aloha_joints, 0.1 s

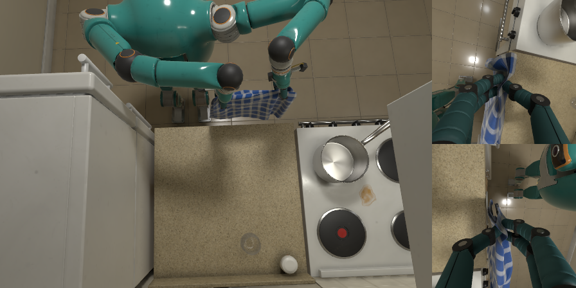R joints 143 3 -76 51 -54 104 77, 328 205 218, -14 -10 -98, -98 -10 15, 0, tips 0 -10 144, 12 4 144, -12 2 146. L joints 108 119 -59 128 -72 103 45, 323 424 213, 18 20 -96, 97 13 21, 0, tips 0 5 144, 12 -7 147, -12 -13 145. Torso joints 442. Camera 684 184 1152, -19 0 -98, 4 100 -1
[1.882, 2.085, -1.033, 2.234, -1.252, 1.802, 0.783, 0.00, 0.000, 0.005, 0.144, 0.012, -0.007, 0.147, -0.012, -0.013, 0.145, 2.493, 0.055, -1.325, 0.897, -0.935, 1.821, 1.340, 0.00, 0.000, -0.010, 0.144, 0.012, 0.004, 0.144, -0.012, 0.002, 0.146, 0.442]

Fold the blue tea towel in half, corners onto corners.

[1.881, 2.085, -1.035, 2.231, -1.255, 1.801, 0.780, 0.00, 0.000, -0.020, 0.128, 0.012, 0.017, 0.134, -0.012, 0.003, 0.138, 2.492, 0.057, -1.327, 0.900, -0.935, 1.822, 1.347, 0.00, 0.000, 0.013, 0.130, 0.012, -0.011, 0.136, -0.012, -0.019, 0.134, 0.442]
